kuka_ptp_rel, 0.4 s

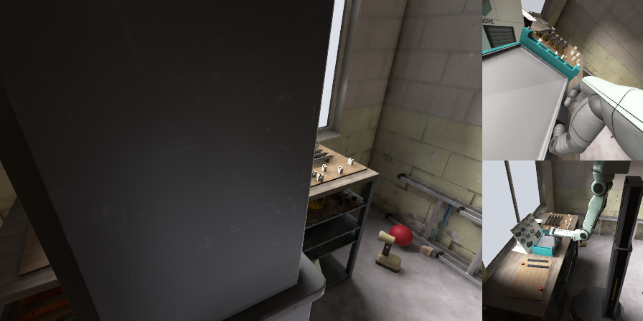R joints 19 8 73 -39 -74 84, 492 -265 63, 0 -3 -100, -7 -100 3, 29, tips 22 23 129, 22 88 130, 8 53 82, -14 51 73. Torso joints 821. Base. Camera -314 50 633, 81 -39 -44, -44 -90 -1

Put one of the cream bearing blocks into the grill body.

GRIP(26.1)
SET_thumb({thumb_x 0.0, thumb_y 1.1, thumb_z 0.1})
SET_index({index_x 0.3, index_y -1.2, index_z 0.0})
SET_middle({middle_x 0.0, middle_y -0.9, middle_z 4.6})
SET_ring({ring_x 0.1, ring_y -2.4, ring_z 5.1})
